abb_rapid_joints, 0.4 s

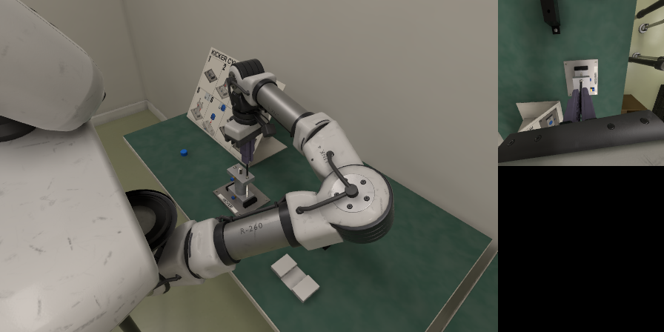R joints 41 114 -69 123 -59 93 162, 558 165 179, 1 -1 -100, -97 -25 0, 4. Torso joints 578. Base. Camera 231 -327 669, 42 62 -66, 83 -55 1
MoveAbsJ [41.5,114.1,-69.4,122.6,-59.2,93.3,162.0], vmax, fine, tool0;
g_MoveTo 4.5;
Set_torso [577.7];
Set_base [0.0,0.0,0.0];

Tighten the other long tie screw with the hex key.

MoveAbsJ [38.6,107.6,-66.6,122.4,-62.6,99.4,132.5], vmax, fine, tool0;
g_MoveTo 0.5;
Set_base [-0.2,0.2,0.0];
